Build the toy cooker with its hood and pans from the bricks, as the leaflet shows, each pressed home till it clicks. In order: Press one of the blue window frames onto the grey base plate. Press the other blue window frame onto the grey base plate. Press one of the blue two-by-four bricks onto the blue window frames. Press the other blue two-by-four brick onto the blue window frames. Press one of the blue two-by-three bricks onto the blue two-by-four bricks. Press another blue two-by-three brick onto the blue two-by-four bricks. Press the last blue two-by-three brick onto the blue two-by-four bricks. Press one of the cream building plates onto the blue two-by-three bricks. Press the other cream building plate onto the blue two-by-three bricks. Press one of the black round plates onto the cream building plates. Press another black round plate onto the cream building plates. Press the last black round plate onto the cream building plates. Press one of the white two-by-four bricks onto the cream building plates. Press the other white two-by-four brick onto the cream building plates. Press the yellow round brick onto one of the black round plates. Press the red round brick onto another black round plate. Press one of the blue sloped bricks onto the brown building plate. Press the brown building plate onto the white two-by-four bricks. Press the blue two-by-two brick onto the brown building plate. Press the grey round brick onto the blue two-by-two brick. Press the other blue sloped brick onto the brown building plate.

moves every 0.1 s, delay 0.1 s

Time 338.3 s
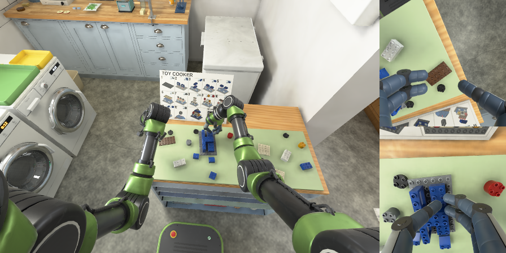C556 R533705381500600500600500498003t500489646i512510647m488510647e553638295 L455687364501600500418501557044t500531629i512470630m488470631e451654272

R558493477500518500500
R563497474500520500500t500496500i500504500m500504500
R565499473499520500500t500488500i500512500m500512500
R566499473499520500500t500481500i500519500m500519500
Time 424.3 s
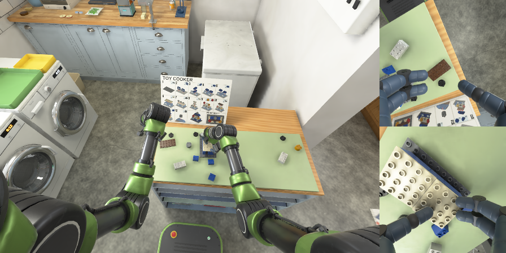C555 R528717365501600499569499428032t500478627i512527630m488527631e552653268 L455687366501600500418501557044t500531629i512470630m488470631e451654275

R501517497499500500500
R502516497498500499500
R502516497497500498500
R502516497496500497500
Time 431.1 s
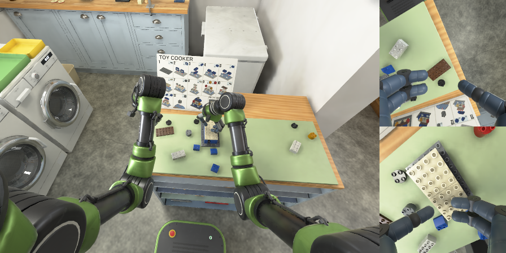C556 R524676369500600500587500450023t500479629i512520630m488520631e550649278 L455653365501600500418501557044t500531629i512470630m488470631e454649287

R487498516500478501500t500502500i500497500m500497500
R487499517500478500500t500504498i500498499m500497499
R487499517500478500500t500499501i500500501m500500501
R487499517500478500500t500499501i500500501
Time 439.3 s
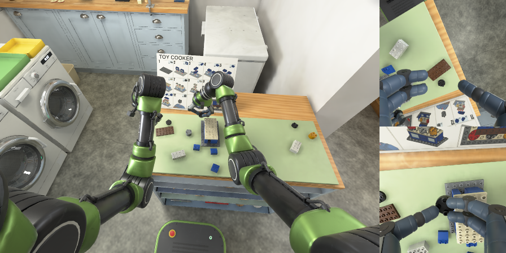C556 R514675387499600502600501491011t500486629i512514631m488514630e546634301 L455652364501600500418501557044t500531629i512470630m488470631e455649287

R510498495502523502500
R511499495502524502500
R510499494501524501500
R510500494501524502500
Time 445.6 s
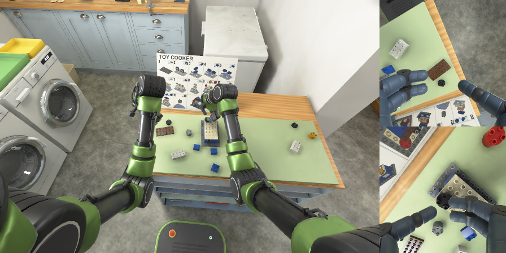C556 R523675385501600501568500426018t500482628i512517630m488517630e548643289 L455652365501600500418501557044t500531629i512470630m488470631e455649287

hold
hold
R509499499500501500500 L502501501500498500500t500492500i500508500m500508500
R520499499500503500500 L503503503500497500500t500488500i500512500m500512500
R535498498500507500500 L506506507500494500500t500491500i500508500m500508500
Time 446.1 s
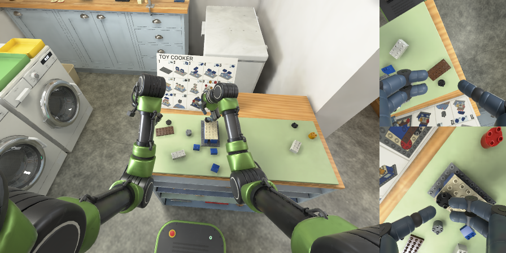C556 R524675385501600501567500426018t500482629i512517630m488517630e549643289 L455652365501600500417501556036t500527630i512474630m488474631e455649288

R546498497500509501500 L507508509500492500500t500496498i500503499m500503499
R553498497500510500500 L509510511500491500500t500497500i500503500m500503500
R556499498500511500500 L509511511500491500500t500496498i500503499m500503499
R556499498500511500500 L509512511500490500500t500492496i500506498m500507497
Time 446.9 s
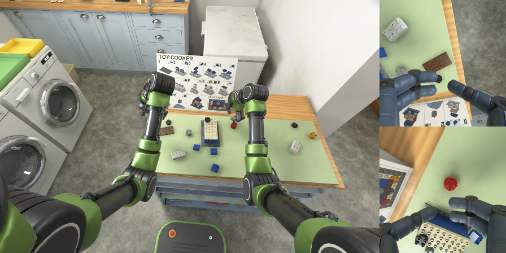C556 R558675384500600500549500413018t500482629i512517630m488517630e560645286 L460660373501600500407501538014t500515627i512484629m488484629e457646293

R555502498500511500500 L508513512500490500500
R555502498500511499500 L508515512500491500500
R555503499500511499500 L507515512500491500500
R555505499500511499500 L507516512501491500500
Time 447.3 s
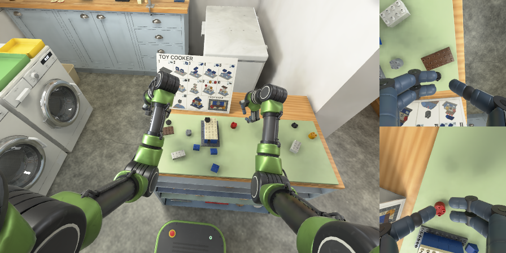C556 R574675384500600500538501408018t500482629i512517630m488517630e565644286 L462664376501600499404501528017t500518629i512483631m488484631e458644295

R554507500500511500500 L507517512501490500500
R554506500500511500500 L508517512501490500500
R555505500500511500500 L508518512500491500500
R556505500500511500500 L507519511500492500500
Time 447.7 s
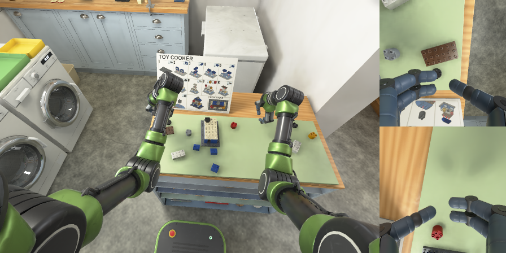C556 R592677384500600500526500404018t500482629i512517630m488517630e571643287 L465670381501600500402501518017t500518629i512483631m488484631e460642299

R556505500500511499500 L506519511500492500500
R556506499500511499500 L505518510500492500500
R556507497500511499500 L505518509500493500500
R556509496500511500500 L504519508501494500500
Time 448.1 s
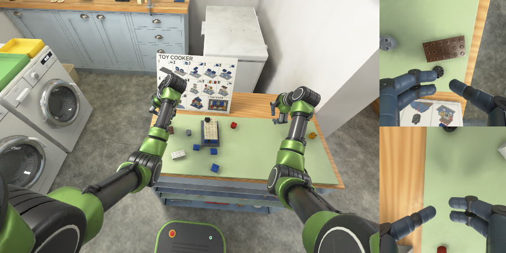C556 R614680385500600500512500401018t500482629i512517630m488517630e581638290 L468677385500600499400500507017t500518629i512483631m488484631e461639303

R555510496500511500500 L504522507501494500500
R554515497500510500500 L504522506501494500500
R551519498500510499500 L504521505500495500500
R542519499500508499500 L503518503500496500500
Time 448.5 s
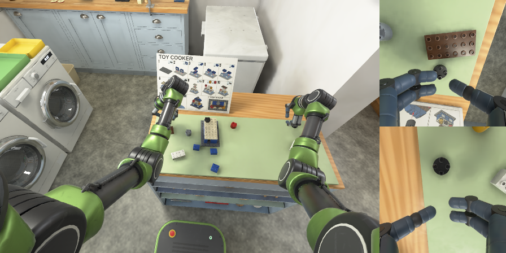C556 R632685384499600499500499400018t500482629i512517630m488517630e589633293 L469684388500600500400500500017t500518629i512483631m488484631e462637305

R531516499500506499500 L502514502
R517509499501504499500 L500508501
hold
hold
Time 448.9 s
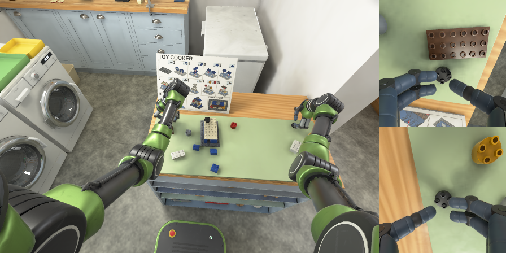C556 R642690384499600499493499400018t500482629i512517630m488517630e593629295 L470689389500600500400500497017t500518629i512483631m488484631e463636306

hold
L499500499
hold
hold
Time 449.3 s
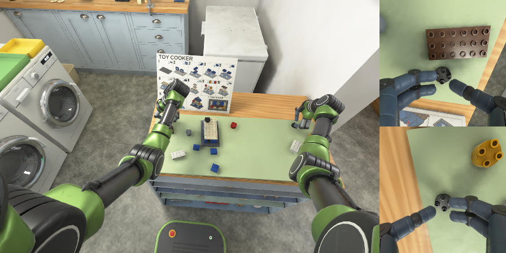C556 R643690384500600500492500400018t500482629i512517630m488517630e593629295 L470689389500600500400500497017t500518629i512483631m488484631e463636306

hold
R497498499 L498499498
hold
hold
hold
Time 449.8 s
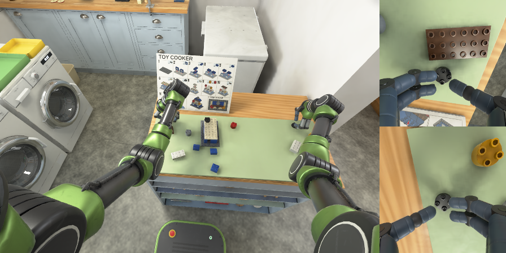C556 R643690384500600500492500400018t500482629i512517630m488517630e593629294 L470689389500600500400500497017t500518629i512483631m488484631e463636306

hold
R499501501 L497504501500500499500
R499504502499500500500 L496508501
R499505502 L496509501
R499505501 L497507499
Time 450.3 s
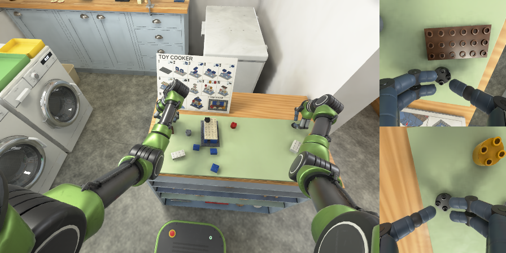C556 R642691385500600499492499400018t500482629i512517630m488517630e593628296 L469691390500600500400500497017t500518629i512483631m488484631e462636307

R499504500 L498505499
R498503499 L498504498
R498502499
hold
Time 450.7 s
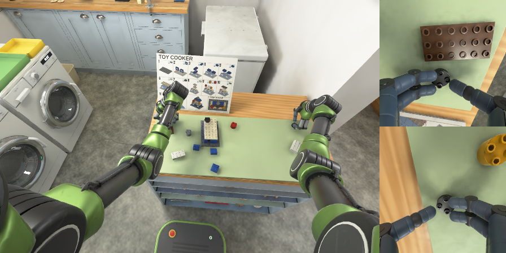C556 R643693385500600499492499400018t500482629i512517630m488517630e594628296 L469693389501600500400501497017t500518629i512483631m488484631e462636306

L499500499
hold
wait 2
Rt500504500i500495500m500495500 Lt500495500i500505500m500505500
hold
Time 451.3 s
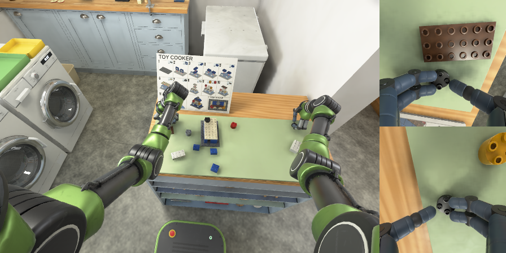C556 R642693385500600499492499400018t500482629i512517630m488517630e593627296 L469693389501600500400501497017t500518629i512483631m488484631e462636306

Rt500504500i500495500m500495500 Lt500495500i500505500m500505500
Rt500504500i500495500m500495500 Lt500499499i500501499m500501499
Rt500500501i500499500m500499500 Lt500498498i500502498m500502498
Rt500502499i500498499m500498499
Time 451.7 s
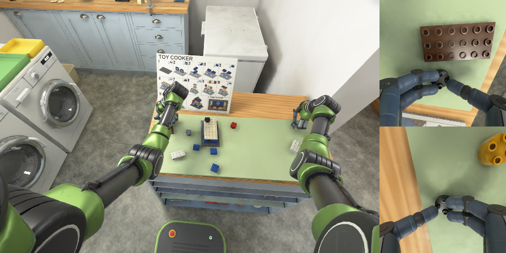C556 R642693385500600499492499400011t500485630i512513631m488513631e593627296 L469693390501600500400501497011t500514630i512486632m488486631e462636307

Rt500503498i500498498m500498498 Lt500497499i500503499m500503499
Lt500497499
Rt500504498i500496498m500496498
hold
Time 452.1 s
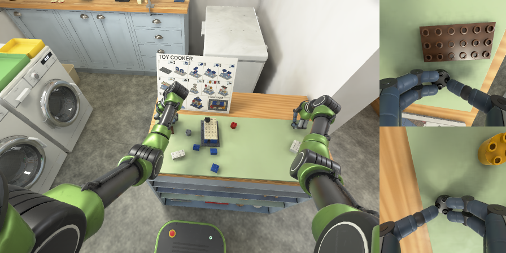C556 R642693385500600499492499400011t500485629i512513631m488513631e594627296 L469693390501600500400501497011t500514629i512486631m488486631e462636307

hold
R498497498 L499498499
R498495498 L499497499
R498493499 L498494499
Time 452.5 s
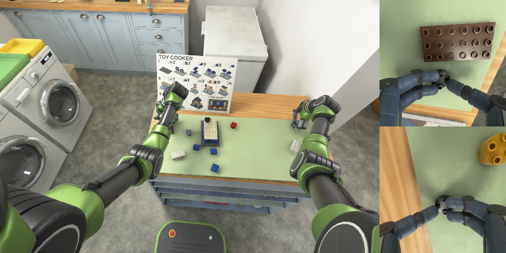C556 R642693385500600499492499400011t500485630i512513631m488513631e593628296 L469693389501600500400501497011t500514629i512486631m488487631e462636306

R499491499 L498493499
R499492499 L498494499
hold
hold
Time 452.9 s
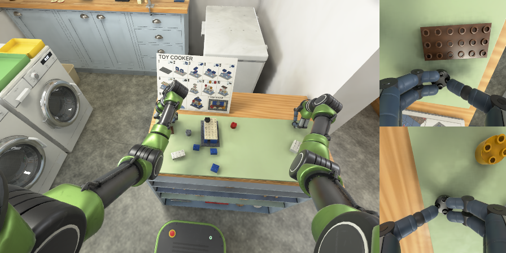C556 R642691385500600499492499400011t500485630i512513631m488513631e593628296 L469691389501600500400501497011t500514629i512487631m488487631e462636306

L499498499
hold
hold
R495492497501499500500 L503492497500501500500
R491486494501498500500 L508484496500504500500
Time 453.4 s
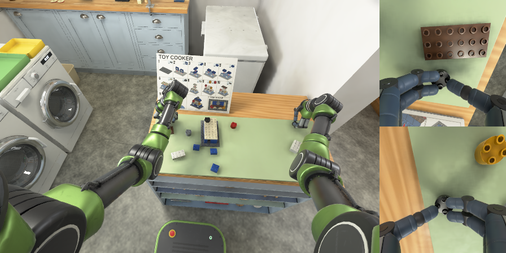C556 R642691385500600499492499400011t500485630i512513631m488513631e593628295 L469691389501600500400501497010t500514629i512487631m488487631e462636306

R484479491500496500500 L518473493501508500500
R478476489500495500500 L527467491501513501500
R472476488500493500500 L536468488500517501500
R468479486500492500500 L541474485500520501500
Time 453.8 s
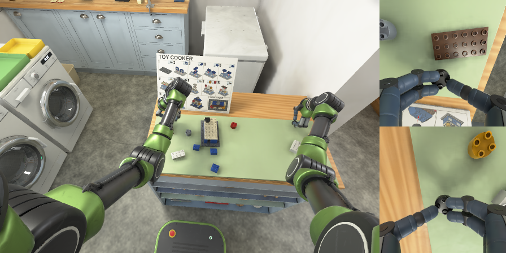C556 R637684382500600500497500400011t500485630i512513631m488513631e589634291 L475682388500600501400500507010t500514629i512487631m488487631e465637304

R465482486500491500500 L545481484500521501500
R463485486500491500500 L547485484500522502500
R462486485499491500500 L548488484500522502500
R462488484499490501500 L548490484500523502500
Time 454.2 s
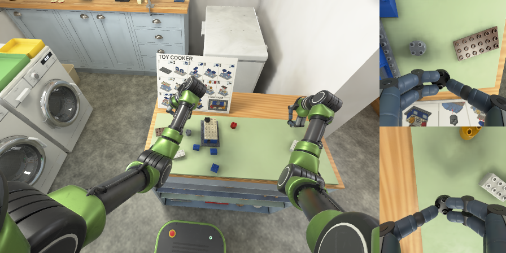C556 R626679378500600500507500400011t500485630i512513631m488513631e583640287 L491676383498600500405498532010t500514629i512487631m488487631e472638300

R461490483499490501500 L547493484499523501500
R460492483500490501500 L547495483499523501500
R459494485500490500500 L548500483499522501500
R461496486500491500500 L547505484500521501500
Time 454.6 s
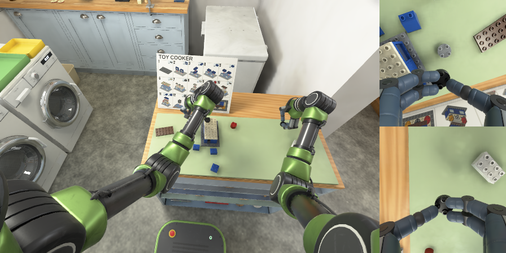C556 R615676374500600499517500401011t500485630i512513631m488513631e578643283 L505674378496600500415497553009t500514629i512487631m488487631e476638297

R467497488500492500500 L540508486500518501500
R475497490500494500500 L531509489500515501500
R485497493 L518506493500509500500
R492498496 Lt500497499i500503499m500502499
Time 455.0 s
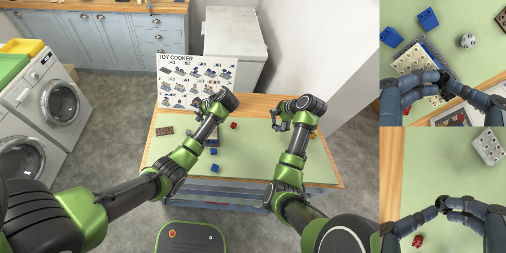C556 R603675370500600500526500404011t500485630i512513631m488513631e573647278 L519676374495600501429496570008t500513629i512488631m488488631e482638294

R497499498499499501500 L502501498i500502499m500502499
Lt500499502i500503501m500503501
Lt500497502i500504501m500504501
Li500504501m500504501
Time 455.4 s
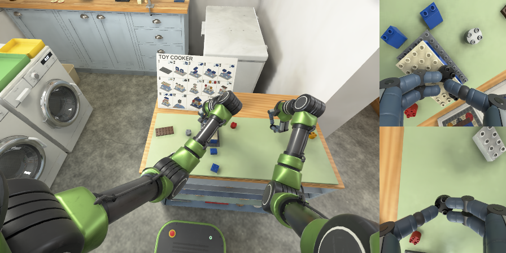C556 R602675369500600499528499404011t500485630i512513631m488513631e573647278 L522677373495600501432496573003t500510628i512490630m488490630e482638294

L497499500499500498500t500509500i500491500m500491500
L495499500497500495500
L493499502495500490500
L491498503492500485500
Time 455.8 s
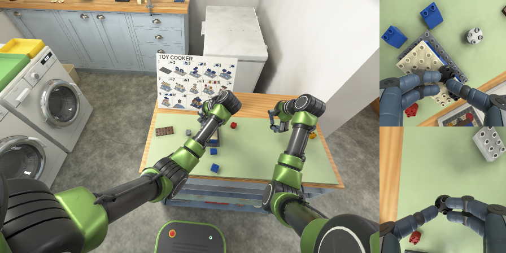C556 R602675369499600499528499404011t500485630i512513631m488513631e573647278 L521677373498600499431499573015t500517629i512485631m488485631e481638294

L490497504491500483500
L491497503492500485500
L493498501495500489500
L496499500497500494500
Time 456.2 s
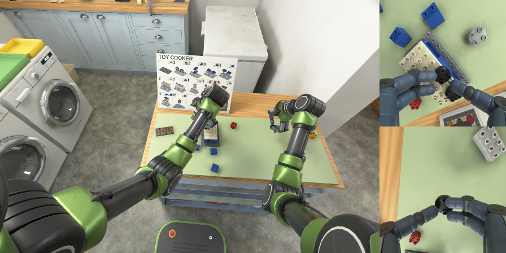C556 R602675369499600499528499404011t500485630i512513631m488513631e573647278 L519677374514599491433516572019t500519629i512483631m488483631e477639296

L498499499
hold
hold
hold
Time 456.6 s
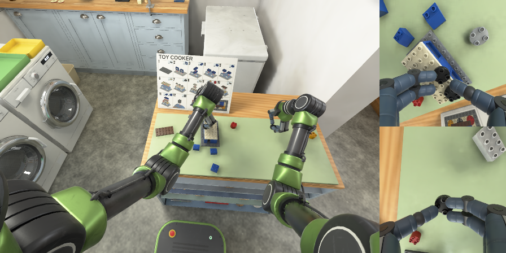C556 R602675369499600499528499404011t500485630i512513631m488513631e573647278 L519676375519597488434522572019t500519629i512483631m488483631e475639297

L499503499499501501500
L500506499498501503500
L501508499498501503500
L501507499
L500505499
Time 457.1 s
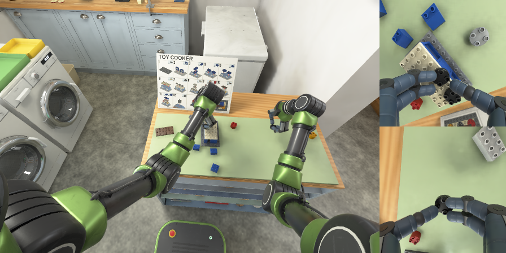C556 R602675369499600499528499404011t500485630i512513631m488513631e573647278 L519678375516598486434521572019t500519629i512483631m488483631e476638297

hold
L499501498
hold
hold
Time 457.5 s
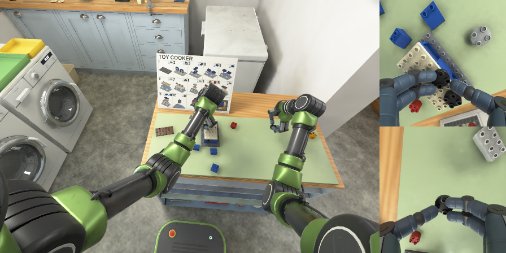C556 R602675369499600499528499404011t500485630i512513631m488513631e573647278 L519680374516598486434521572019t500519629i512483631m488483631e476638297

Rt500505497i500497499m500497499
hold
hold
L499500500
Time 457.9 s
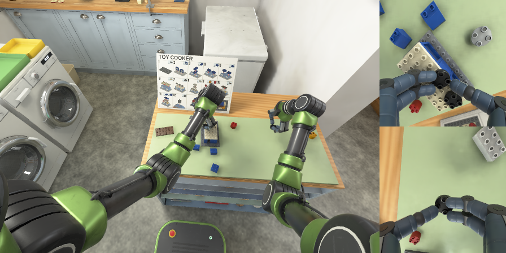C556 R602675369499600499528499404011t500485629i512513631m488513631e573647278 L519680374516598486434521572019t500519629i512483631m488483631e476638297

hold
hold
L499500499
hold
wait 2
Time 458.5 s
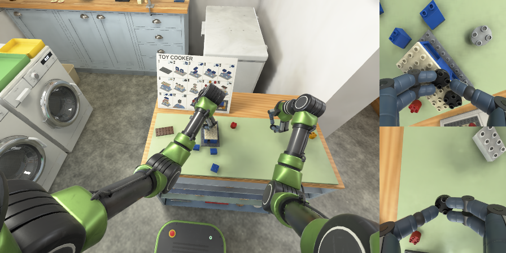C556 R602675369499600499528499404011t500485629i512513631m488513631e573647278 L519680374516598486434521572019t500519629i512483631m488483631e476638297

Lt500496500i500505500m500504500
L499499499t500495500m500505500
Lt500495500i500505500m500505500
Lt500499500i500501500m500501500
Lt500498499i500502499m500502499
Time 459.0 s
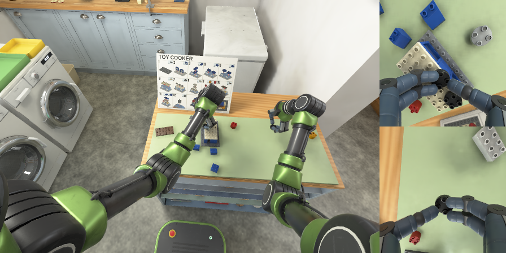C556 R602675369499600499528499404011t500485629i512513631m488513631e573647278 L519680375516598486434521572012t500515630i512486631m488486631e476638298

Lt500497498i500503498m500502498
hold
Li500504498m500503498
Lt500497499m500503499
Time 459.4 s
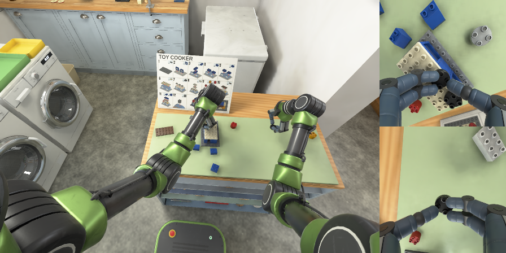C556 R602675369499600499528499404011t500485629i512513631m488513631e573647278 L519680375516598486434521572011t500514629i512486631m488486630e476638298

hold
hold
L499497499502500503500
L500495499504499507500
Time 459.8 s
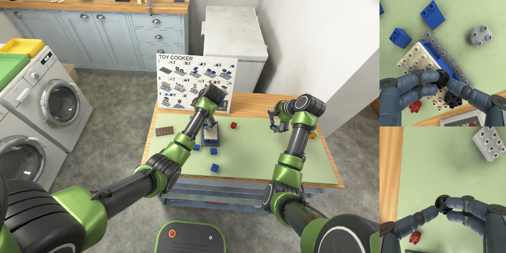C556 R602675369499600499528499404011t500485629i512513631m488513631e573647278 L519680375515598486434520572011t500514629i512486631m488486631e477638297

L503494497506499511500
L506494495508499513500
L507496494509499515500
L507497494509499515500
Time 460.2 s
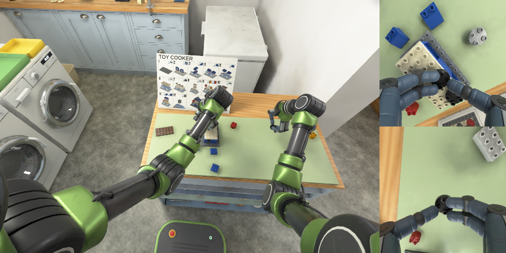C556 R602675369499600499528499404011t500485629i512513631m488513631e573647278 L521678374501600494431505572011t500515629i512487631m488487631e481637296

L504499496507500511500
L501501498
hold
L498501499
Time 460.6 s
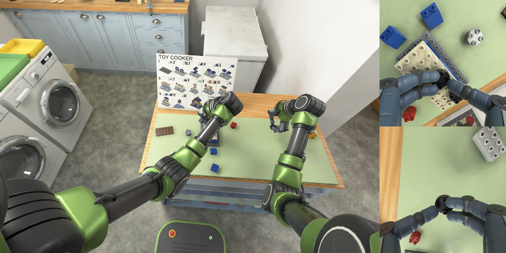C556 R602675369499600499528499404011t500485629i512513631m488513631e573647278 L522679373492600500431494572011t500515629i512487631m488487631e483637294

hold
hold
hold
L500500499502499499500
L500500499504499499500
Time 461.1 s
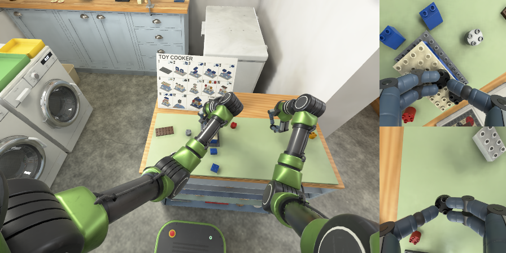C556 R602675369499600499528499404011t500485629i512513631m488513631e573647278 L522679373492600500431494572011t500515629i512487631m488487631e483637294

L499501499
L499501499
L499502499
hold
